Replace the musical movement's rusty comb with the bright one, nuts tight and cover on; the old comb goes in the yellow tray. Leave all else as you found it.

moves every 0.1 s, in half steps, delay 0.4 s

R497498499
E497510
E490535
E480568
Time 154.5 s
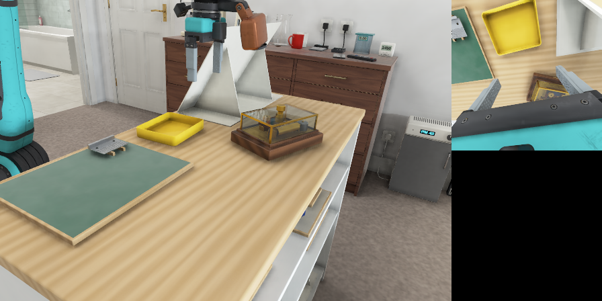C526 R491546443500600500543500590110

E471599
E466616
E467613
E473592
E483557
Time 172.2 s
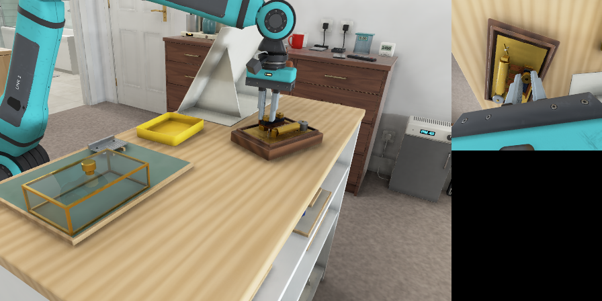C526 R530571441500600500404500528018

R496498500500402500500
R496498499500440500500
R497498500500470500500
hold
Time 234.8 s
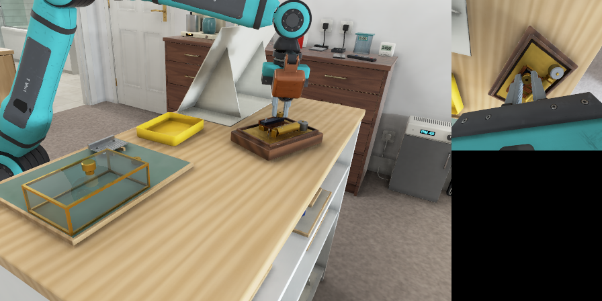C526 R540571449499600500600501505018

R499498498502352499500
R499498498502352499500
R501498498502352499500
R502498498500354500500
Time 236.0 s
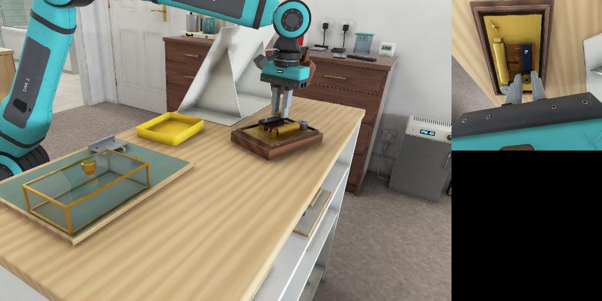C526 R539571449500600499417500555018

R500498502500362500500
R499500502500382500500
R499500502500414500500
R499500501500450500500
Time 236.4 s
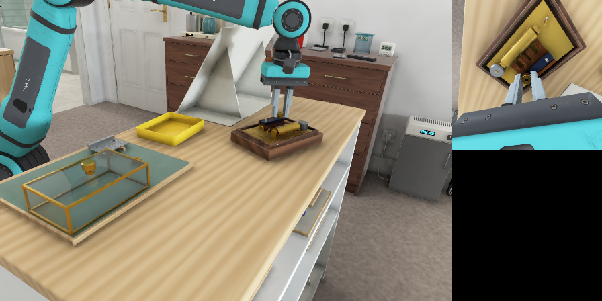C526 R540570449500600500403500476018

hold
hold
hold
hold
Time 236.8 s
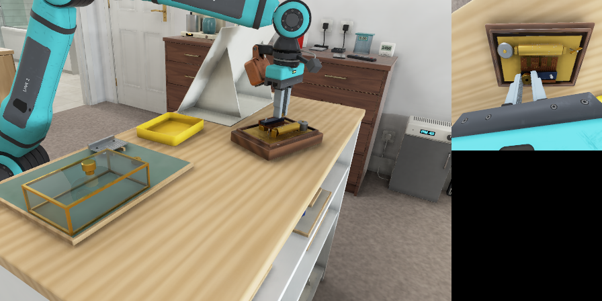C526 R540570449500600500442500419018

R498500501500502500515
R498500501500502500509
hold
R497496499500500500500
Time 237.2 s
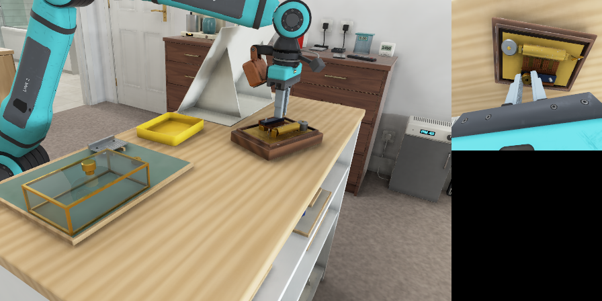C526 R540570449500600500450500413018

R497496499500504500500
R497496499500530500500
R497498499500562500500
R497496499500598500500
R497496500500624500500
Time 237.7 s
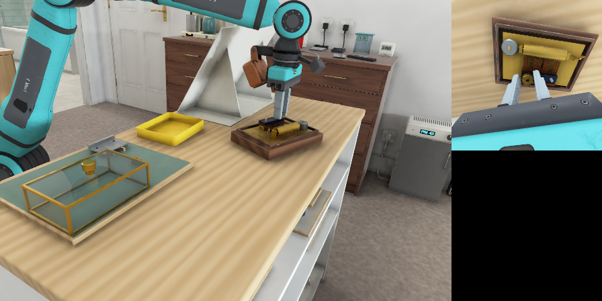C526 R540571449500600500450500414027

R496496499500638500500
R497496498501644498500
R496496499501646498500
R496496499500646498500
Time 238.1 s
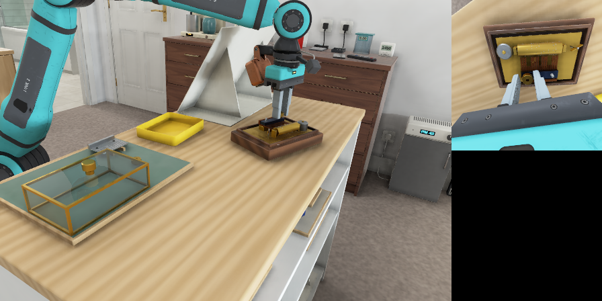C526 R540571449500600500428500431027

R498496500500646500500
R498498500500646500500
R497498499500648500500
R497498500499648498500
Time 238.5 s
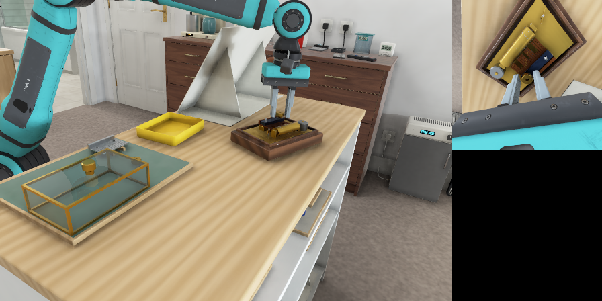C526 R540571449500600500400500503027

R496496499500646497500
R498496499499646497500
R498496499501646498500
R500496498500646500500
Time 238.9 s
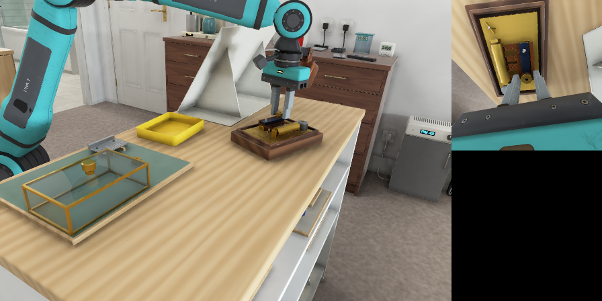C526 R540571449499600500435500576027

R498498498500646500500
R497498499500646500500
R497498499500646500500
R499496501500646500500
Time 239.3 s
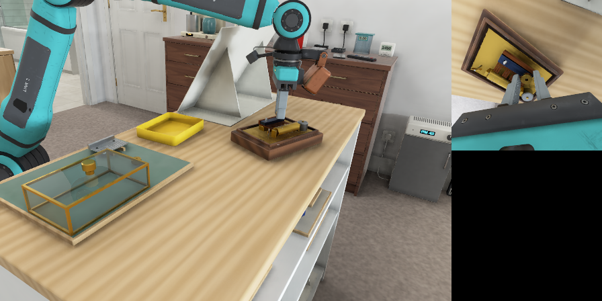C526 R540571449500600500513500599027

R499496502500646500500
R499496502500644500500
R498498500500630500500
R498498498500610500500
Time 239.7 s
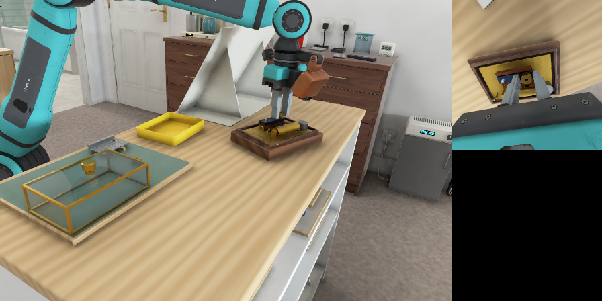C526 R540571449500600500582500557027

R498498498500572500500
R497496499500538500500
hold
hold
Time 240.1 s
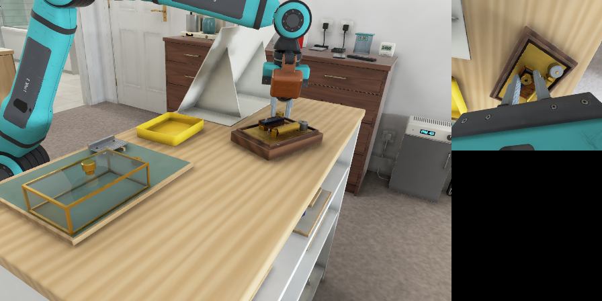C526 R540571449500600500598500480027

hold
hold
R497498499500500500485
hold
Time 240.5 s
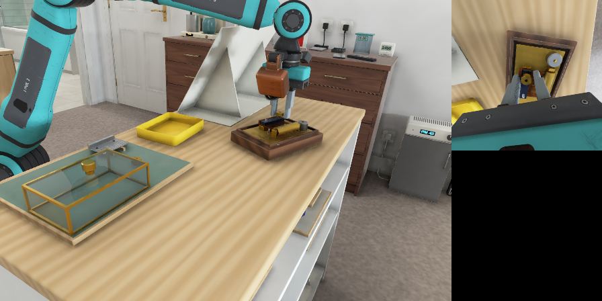C526 R540571449500600500586500450027

hold
hold
R499498498500486500500
R499498498500460500500
R499498498500426500500
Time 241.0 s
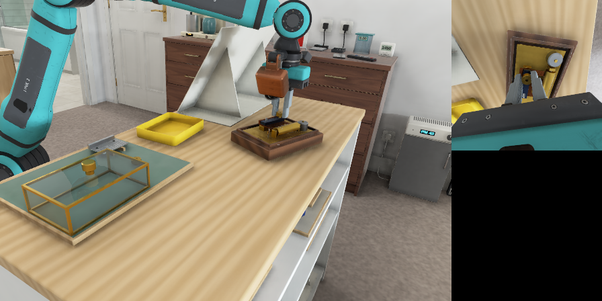C526 R540571449500600500586500450018

R497498499500392500500
R497498499500370500500
R498498498500358498500
R498496498500354498500
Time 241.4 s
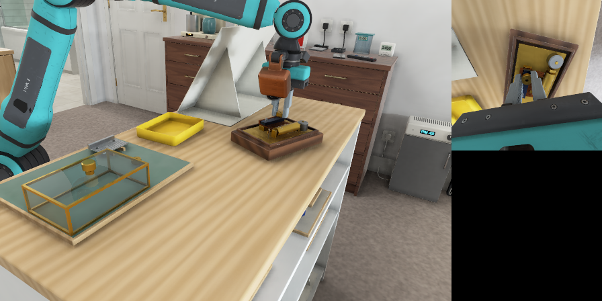C526 R540571449500600500592500460018

R498498498500352500500
R499498497500352500500
R500496497500352500500
R499496499500352500500
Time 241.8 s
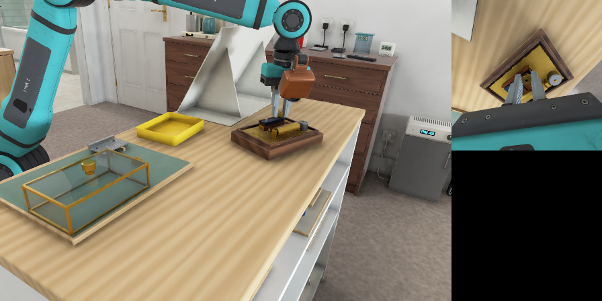C526 R540571449500600500595500530018

R499496498502352499500
R499498498502352499500
R500498498502352500500
R502498500500352500500
